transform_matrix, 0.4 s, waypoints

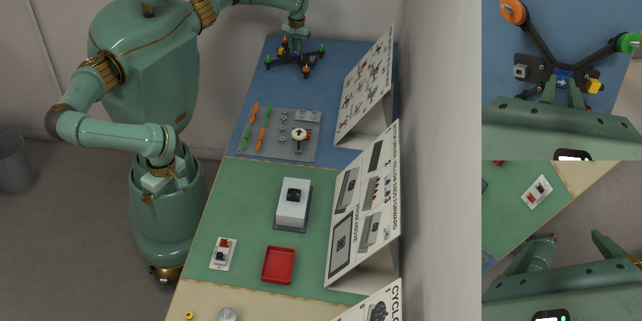R 539 -435 1067, 0 0 -100, 0 -100 0, 110. L 275 584 911, 0 0 -100, -99 -15 0, 21. Base. Camera 1234 -983 2006, -46 56 -68, 80 60 -4
right matrix: 1.000 0.000 -0.001 0.539 0.000 -1.000 0.000 -0.435 -0.001 0.000 -1.000 1.067; gripper: 0.110
left matrix: 0.154 -0.988 -0.002 0.275 -0.988 -0.154 -0.002 0.584 0.001 0.002 -1.000 0.911; gripper: 0.021
base: 0.000 0.000 0.000

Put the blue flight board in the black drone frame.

right matrix: 1.000 -0.001 -0.001 0.539 -0.001 -1.000 0.001 -0.435 -0.001 -0.001 -1.000 1.066
left matrix: 0.164 -0.986 0.002 0.275 -0.986 -0.164 0.002 0.584 -0.002 -0.003 -1.000 0.907; gripper: 0.014
